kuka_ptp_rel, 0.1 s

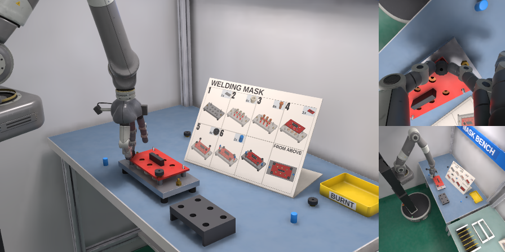R joints 16 33 -4 133 6 17 -66, 413 -131 91, 0 1 -100, 85 53 0, 19, tips 0 -23 175, 30 106 172, 0 19 177, -30 100 174. Torso joints 892. Base. Camera -533 -1125 685, 73 58 -36, 61 -79 -3

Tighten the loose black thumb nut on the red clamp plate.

PTP_REL {A1 0.08, A2 -0.02, A3 -0.02, A4 0.01, A5 0.55, A6 0.01, A7 0.74}
GRIP(2.8)
